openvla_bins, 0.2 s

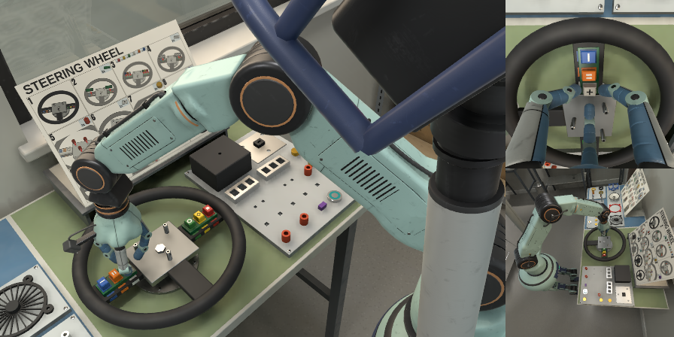R -252 184 922, -1 76 65, -23 -63 74, 30, tips 0 -23 147, 20 12 147, -20 11 147. Base. Camera 823, -5 -73 -68

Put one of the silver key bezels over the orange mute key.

128 119 121 128 128 128 55 128 128 128 128 128 128 128 128 128 128 128 128
